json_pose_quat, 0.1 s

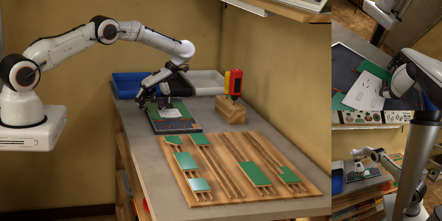R 529 352 22, -1 -7 -100, -98 -17 2, 25, tips 23 34 154, 23 99 156, 9 61 101, -14 57 87, -31 56 80. Base. Camera 531 -1602 726, 3 94 -34, 100 -2 3
{"arm": {"position": [0.529, 0.352, 0.022], "rotation": [0.031, 0.766, -0.642, 0.019], "gripper": 0.025, "thumb": [0.023, 0.034, 0.154], "index": [0.023, 0.099, 0.156], "middle": [0.009, 0.061, 0.101], "ring": [-0.014, 0.057, 0.087], "little": [-0.031, 0.056, 0.080]}, "base": [0.000, 0.000, 0.000]}

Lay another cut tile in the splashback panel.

{"arm": {"thumb": [0.023, 0.035, 0.155], "middle": [0.009, 0.062, 0.105], "ring": [-0.014, 0.057, 0.090], "little": [-0.030, 0.056, 0.082]}}
